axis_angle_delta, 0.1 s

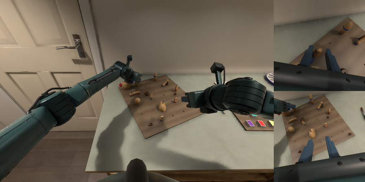R 444 -201 177, 70 11 -71, 16 -99 0, 33. L 725 2 65, 62 -34 -71, -48 -88 0, 33. Base. Head 0 41. Camera 113 0 504, 75 0 -66, 0 -100 0

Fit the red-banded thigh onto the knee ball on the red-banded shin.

left position: 0.0 0.0 0.0; gripper: 0.0
base: 0.0 0.0 0.0
